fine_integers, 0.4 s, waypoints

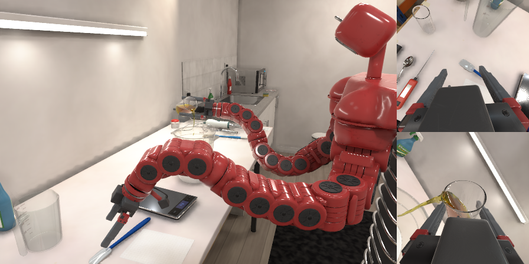R 790 -128 323, 95 30 11, 9 -58 81, 70. L 715 507 118, 55 13 -82, 50 -85 20, 80. Camera 251 1003 578, 36 -88 -29, -93 -38 -1
78995,-12828,32261,14852,10761,19423,6957,71494,50695,11823,28393,8614,9226,8000

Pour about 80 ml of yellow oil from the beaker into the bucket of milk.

78843,-12633,32692,13603,10888,19356,5961,71494,50686,11833,28395,8610,9237,8000
